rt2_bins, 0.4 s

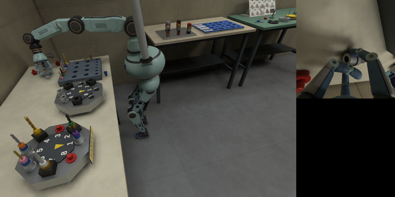R 650 109 876, -17 39 -90, -37 82 43, 31, tips 0 28 102, 19 9 147, -19 10 147. Base. Camera -53 1188 1437, -3 -77 -63, -100 8 -5

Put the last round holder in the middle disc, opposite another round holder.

0 127 130 135 108 118 128 226 128 128 128 128 128 128 128 128 128 128 128 128
